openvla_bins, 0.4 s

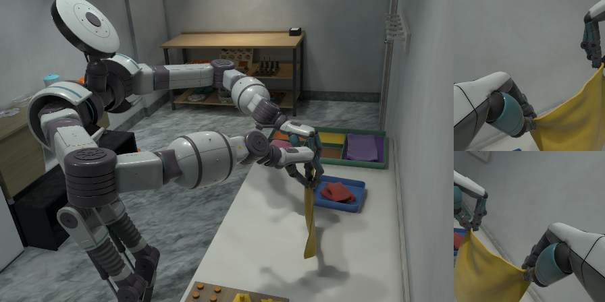R 258 95 1295, 43 76 49, 87 -49 0, 0, tips 19 49 154, 30 62 155, 5 62 154. L 310 35 1502, 35 93 9, -82 26 51, 0, tips 21 -47 154, 29 -62 155, 6 -59 154. Base. Camera 1024, -7 -89 -45

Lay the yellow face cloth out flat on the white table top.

135 141 126 132 167 147 0 128 128 128 128 128 128 128 128 128 144 116 117 161 141 124 0 128 128 128 128 128 128 128 128 128 128 128 128
